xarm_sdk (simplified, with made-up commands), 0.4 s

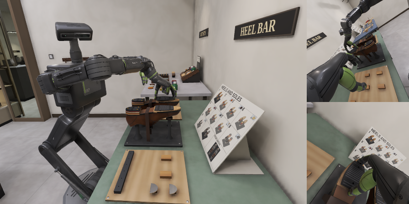R 532 84 1000, 1 3 -100, 97 24 1, 92, tips 14 -6 124, 24 101 126, 6 101 125, -10 43 57, -22 42 52. L 314 318 1032, 19 -29 -94, -51 79 -34, 67, tips 15 -6 124, 24 -88 126, 7 -87 126, -10 -41 66, -22 -39 59. Base. Camera 771 -802 1285, -31 89 -32, 95 32 -4
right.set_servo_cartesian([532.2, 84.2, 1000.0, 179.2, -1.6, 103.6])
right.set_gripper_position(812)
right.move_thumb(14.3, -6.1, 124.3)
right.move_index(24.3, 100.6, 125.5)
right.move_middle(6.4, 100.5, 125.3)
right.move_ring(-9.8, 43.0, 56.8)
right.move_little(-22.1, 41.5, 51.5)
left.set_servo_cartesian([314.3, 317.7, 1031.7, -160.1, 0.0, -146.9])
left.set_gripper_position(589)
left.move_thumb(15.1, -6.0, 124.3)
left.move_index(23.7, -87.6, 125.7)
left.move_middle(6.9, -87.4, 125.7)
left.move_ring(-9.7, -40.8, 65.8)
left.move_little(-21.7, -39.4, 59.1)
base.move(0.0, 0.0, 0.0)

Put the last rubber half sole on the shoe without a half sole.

right.set_servo_cartesian([532.4, 84.3, 998.9, 179.5, -1.7, 103.7])
right.set_gripper_position(793)
right.move_thumb(14.6, -5.4, 124.3)
right.move_index(24.2, 101.1, 125.6)
right.move_middle(6.4, 100.7, 125.5)
right.move_ring(-9.7, 42.9, 56.3)
right.move_little(-22.5, 41.5, 51.8)
left.set_servo_cartesian([314.6, 317.5, 1031.7, -160.1, 0.1, -146.9])
left.set_gripper_position(588)
left.move_thumb(15.2, -6.5, 124.3)
left.move_index(23.7, -87.8, 125.7)
left.move_middle(6.8, -87.6, 125.7)
left.move_ring(-9.7, -40.8, 65.6)
left.move_little(-21.4, -39.5, 58.5)
base.move(-0.1, 0.1, 0.0)
